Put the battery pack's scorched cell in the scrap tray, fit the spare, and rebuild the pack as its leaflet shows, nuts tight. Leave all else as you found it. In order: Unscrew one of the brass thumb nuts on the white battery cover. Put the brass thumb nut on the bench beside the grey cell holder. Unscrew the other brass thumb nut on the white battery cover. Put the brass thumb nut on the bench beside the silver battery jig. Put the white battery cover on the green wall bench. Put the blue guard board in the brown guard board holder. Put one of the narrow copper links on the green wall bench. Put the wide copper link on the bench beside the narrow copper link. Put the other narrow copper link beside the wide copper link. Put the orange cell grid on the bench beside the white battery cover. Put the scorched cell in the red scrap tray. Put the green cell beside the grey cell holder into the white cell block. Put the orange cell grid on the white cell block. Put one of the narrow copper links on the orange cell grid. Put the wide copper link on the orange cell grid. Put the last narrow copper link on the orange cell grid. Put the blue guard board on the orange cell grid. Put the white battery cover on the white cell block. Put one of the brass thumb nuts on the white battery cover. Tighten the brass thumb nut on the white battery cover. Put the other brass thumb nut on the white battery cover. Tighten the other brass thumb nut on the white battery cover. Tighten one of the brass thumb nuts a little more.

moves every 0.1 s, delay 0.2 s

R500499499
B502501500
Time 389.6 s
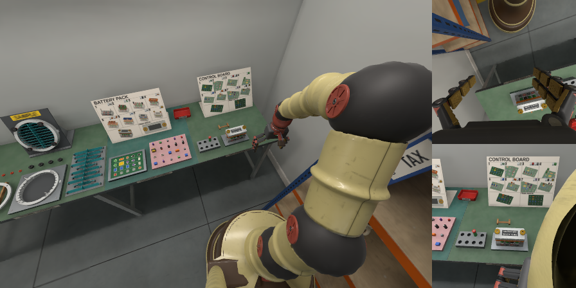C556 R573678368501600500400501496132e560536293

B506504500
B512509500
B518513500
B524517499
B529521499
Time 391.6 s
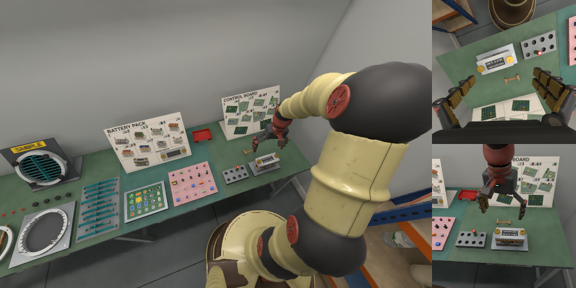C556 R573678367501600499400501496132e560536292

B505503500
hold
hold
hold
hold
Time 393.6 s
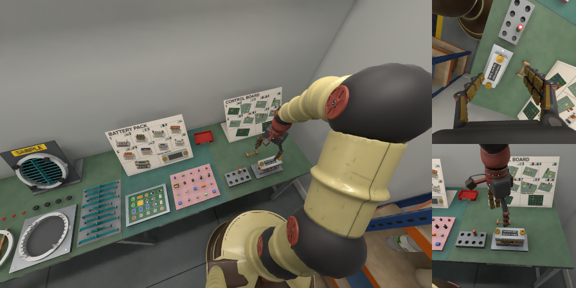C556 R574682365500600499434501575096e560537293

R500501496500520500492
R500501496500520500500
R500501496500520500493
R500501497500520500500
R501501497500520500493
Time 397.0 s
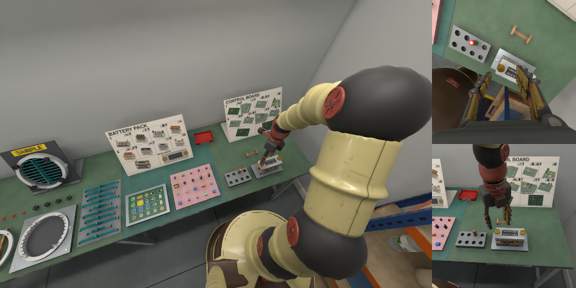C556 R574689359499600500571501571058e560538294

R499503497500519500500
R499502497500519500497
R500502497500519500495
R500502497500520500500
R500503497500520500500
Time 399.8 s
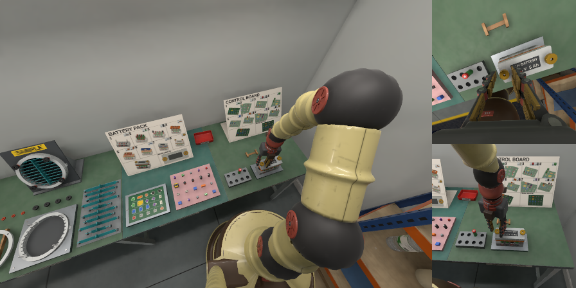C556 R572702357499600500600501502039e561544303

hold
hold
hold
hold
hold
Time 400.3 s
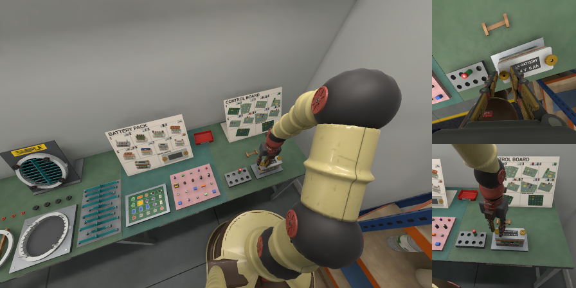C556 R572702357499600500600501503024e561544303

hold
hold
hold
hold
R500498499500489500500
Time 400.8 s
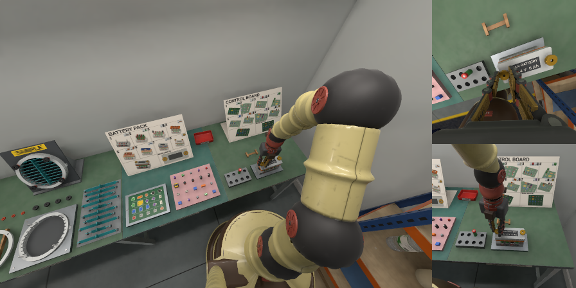C556 R572702357499600500600501503023e561544303

R500498499500477500500
R500498499500462500500
R501498499500452500500
R501498499500447500500
R501498499500446500500
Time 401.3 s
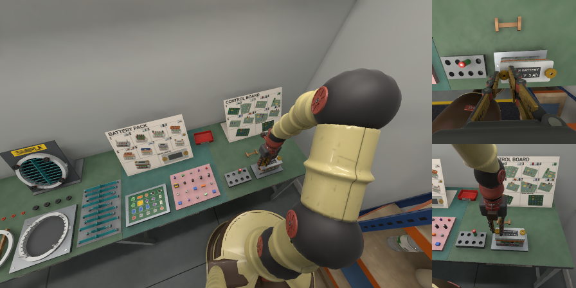C556 R572702357499600500587501549023e561544303

R501498500500445500500
R501498500500445500500
R501497500500445500500
R501497500500446500500
R501498500500446500500
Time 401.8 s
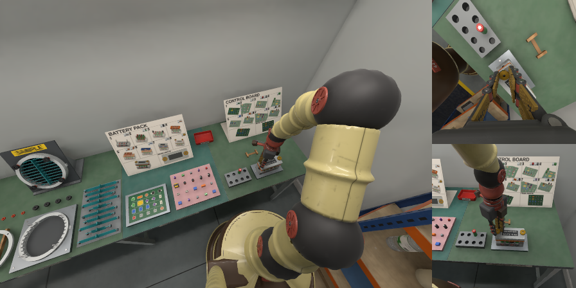C556 R572702358500600499510501599023e562544303

R500498499500445500500
R500498499500445500500
R500498499500445500500
R500498499500446500500
R501498499500446500500e501499505
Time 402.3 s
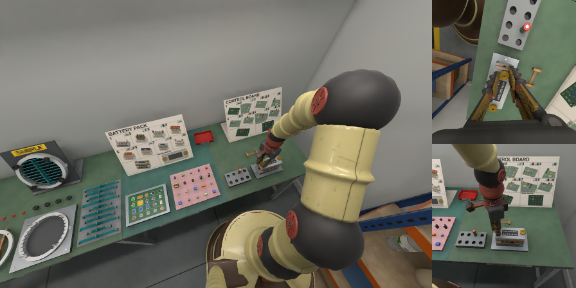C556 R572702358500600499425501566023e561544303

R500497500500445500500
R500497500500445500500
R500497500500445500500
R500498499501445500500
R500498499500445500500
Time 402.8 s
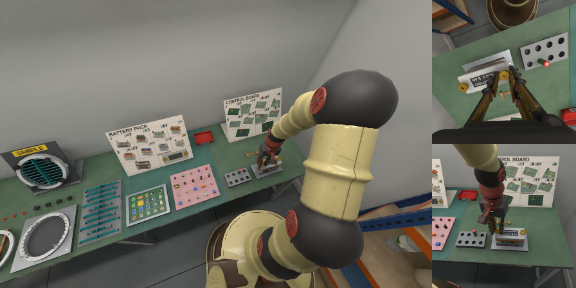C556 R571703358501600499403501476023e561545304

R500498499500446500500
R499498500500446500500
R499497499500445500500
R499497499500445500500
R499498499500445500500
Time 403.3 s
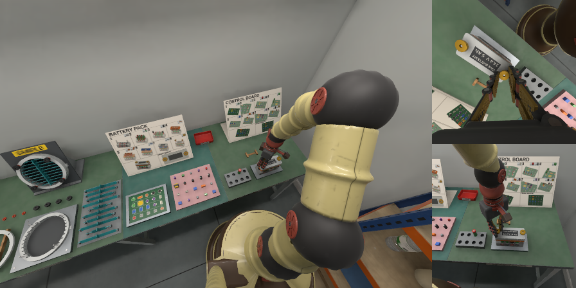C556 R570703358501600500464501407023e561545303

R500497499500446500500
R500497499500446500500
R500497499500445500500
R500497499500447500500
R500497499500456500500
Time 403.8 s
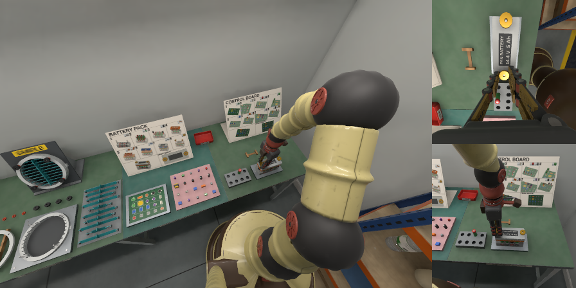C556 R571703357500600501556501417023e561545303

R500497499500468500500
R500497499500482500500
R500497499500493500500
hold
hold
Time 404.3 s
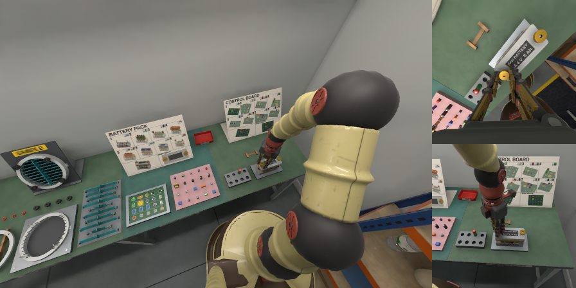C556 R571703357499600501588501453023e561545303

R500497499500500500514
R500497499500500500511
hold
hold
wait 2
R501499499500502500500
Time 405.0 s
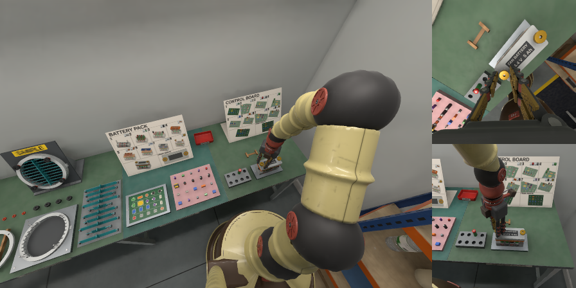C556 R571702357499600501588501453034e561545303

R501499499500511500500
R500499498500522500500
R500499498500537500500
R500499499500548500500
R500499499500553500500
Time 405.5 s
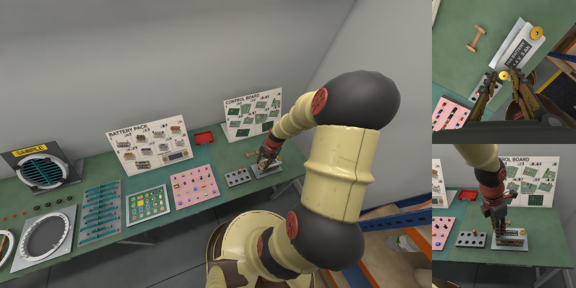C556 R571703357500600501577501436034e561545303

R500499499500554500500
R500499499500554500500
R500498499500555500500
R500498499500555500500
R500499499500555500500
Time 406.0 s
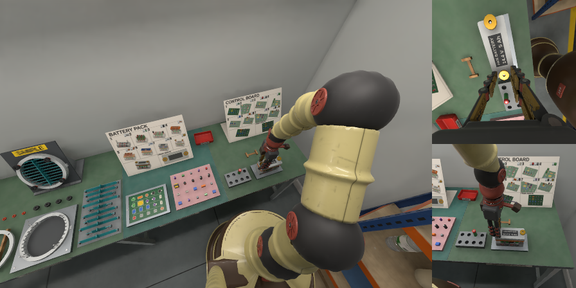C556 R571703357500600501494501400034e561545303

R500499499500554500500
R500499499500554500500
R500498499500554500500
R501498499500555500500
R501498499500555500500
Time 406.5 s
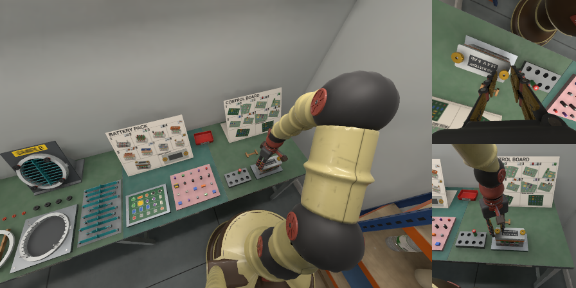C556 R571703358501600500415501448034e561545303

R501499499500555500500
R500499499500554500500
R500498499500554500500
R500498499500555500500
R501498500500555500500
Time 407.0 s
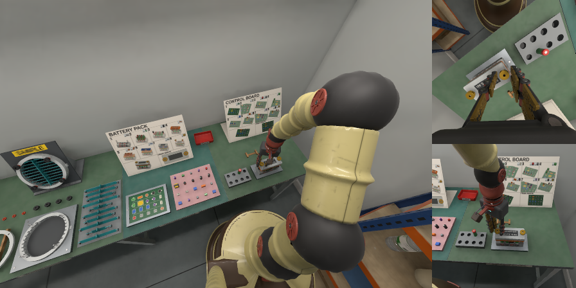C556 R572703358501600499408501540034e561545303

R501498500500554500500
R500498499500554500500
R499499499500555500500
R499499499500555500500
R500499499501554500500
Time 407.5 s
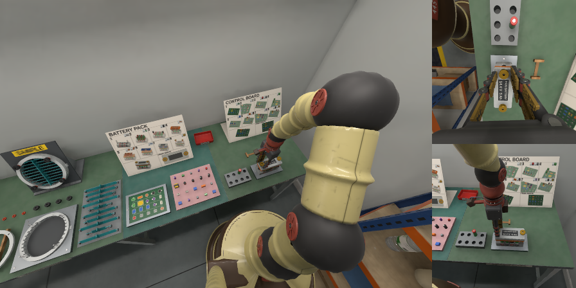C556 R572703358500600499480501598034e561545303

R500498499501554500500
R500498499500555500500
R500498499500555500500
R500499499500554500500
R500499499500552500500
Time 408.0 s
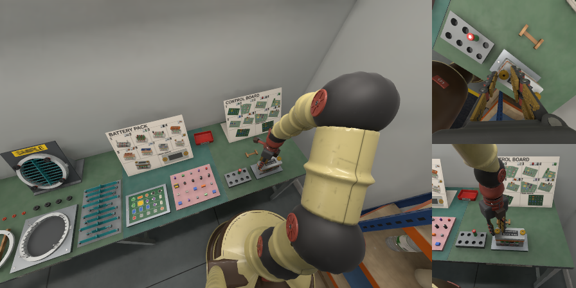C556 R572703358499600500569501572034e561545303

R501498499500544500500
R501498498500533500500
R500499498500518500500
R500499499
hold
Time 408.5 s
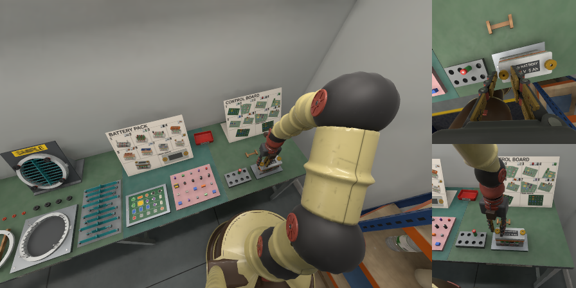C556 R572703357499600500600501505034e561545302

R500498500500500500481
hold
hold
hold
hold
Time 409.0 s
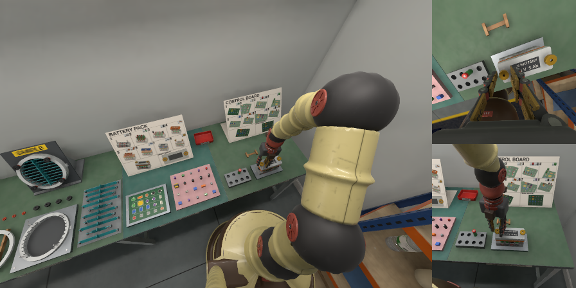C556 R572703357499600500600501503033e561545303

hold
hold
R501499499
hold
hold
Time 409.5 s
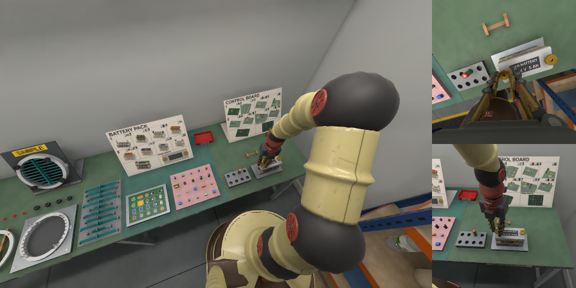C556 R572703357499600500600501503024e561545303

R501499499501489500500
R501498499501476500500
R501498499500462500500
R500498499500452500500
R500498500500447500500
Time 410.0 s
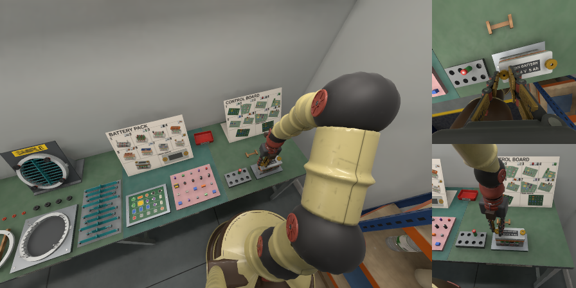C556 R572703357499600500597501524023e562545302

R500498500500446500500
R500498499501446500500
R500498499501445500500
R500498499501445500500
R500498499500445500500
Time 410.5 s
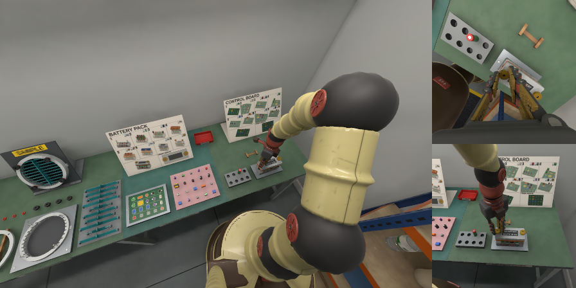C556 R572703358499600499539501592023e561545302

R500498499500446500500
R500498499500446500500
R500498499500445500500
R500498500500445500500
R500498499500445500500
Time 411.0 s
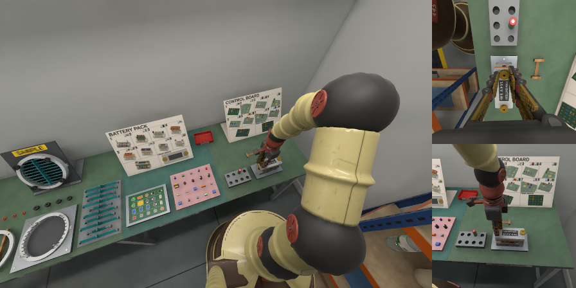C556 R572703358500600499447501585023e561545302

R500497499500445500500
R500497499500445500500
R500497499500446500500
R500497499500446500500
R500497499500446500500
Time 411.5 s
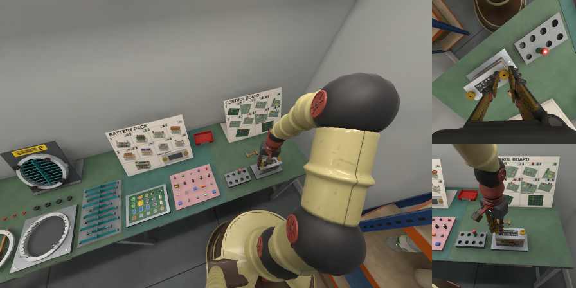C556 R571703358501600499400501504023e561545302

R500497499500445500500
R500497499500445500500
R500497499500445500500
R500497499500445500500
R500497499500445500500
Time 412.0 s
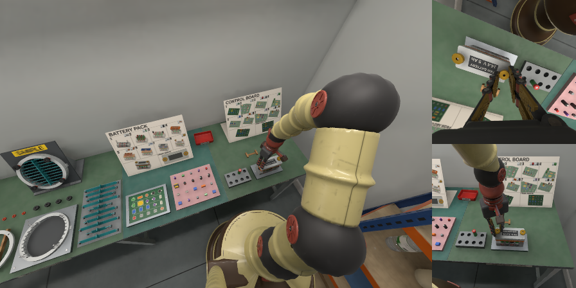C556 R571702358501600500439501421023e561545302

R500497499500446500500
R500497499500446500500
R500497499500445500500
R500497499500445500500
R500497499500447500500
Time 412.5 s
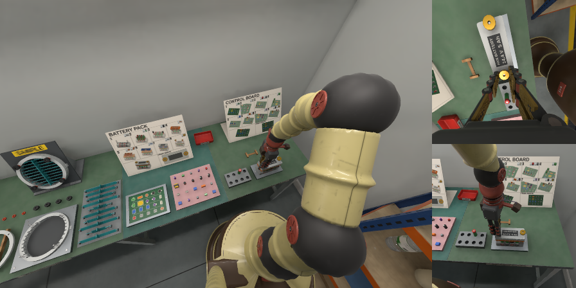C556 R571702357500600501530501404023e561545302

R500497499500456500500
R500497499500468500500
R500497499500482500500
hold
hold
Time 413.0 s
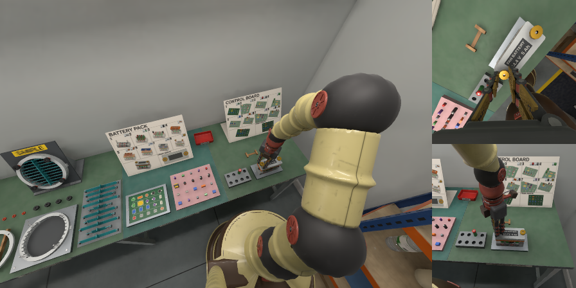C556 R571702357499600501587501451023e561545301

hold
R500497499500500500514
R500497499500500500511
hold
hold
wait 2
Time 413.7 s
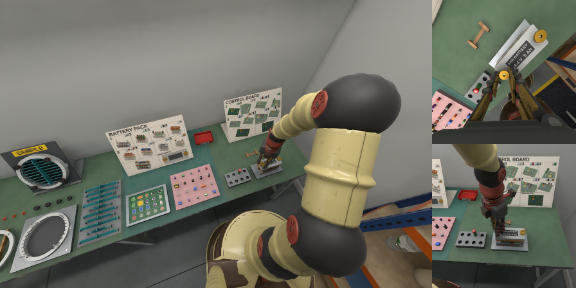C556 R571702357499600501588501453026e561545301

hold
hold
R501499499500506500500
R500499499500518500500
R500499499500532500500
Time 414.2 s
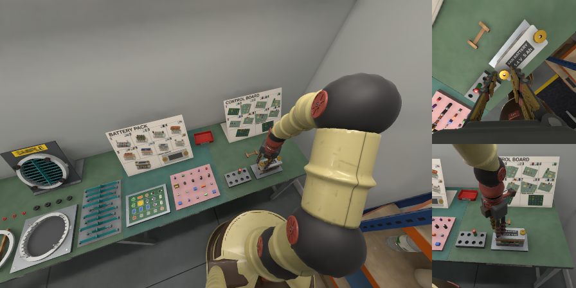C556 R571702357499600501587501451034e561545301

R500498499500544500500
R501498499500551500500
R500499499500553500500
R500499499500554500500
R500499499500554500500
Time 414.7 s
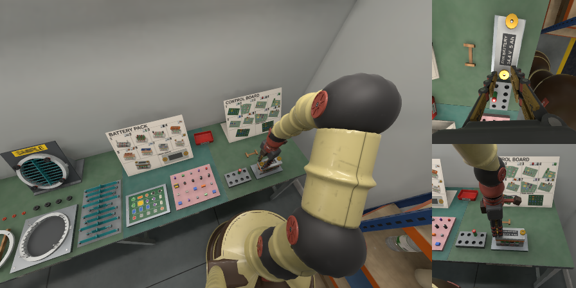C556 R571702357500600501530501405034e561545302

R500498499500554500500
R500499499500554500500
R500499499500554500500
R501499499500554500500
R501498499500554500500
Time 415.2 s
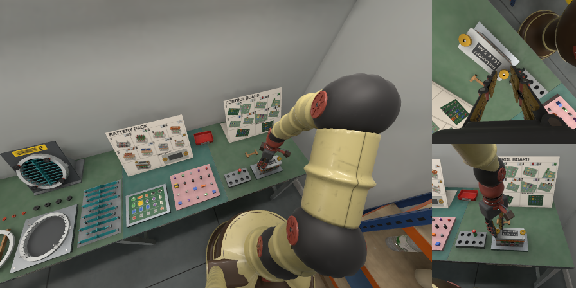C556 R571702358501600500440501420034e561545302

R501498499500554500500
R500499499500554500500
R500499499500554500500
R500499499500554500500
R500499499500554500500
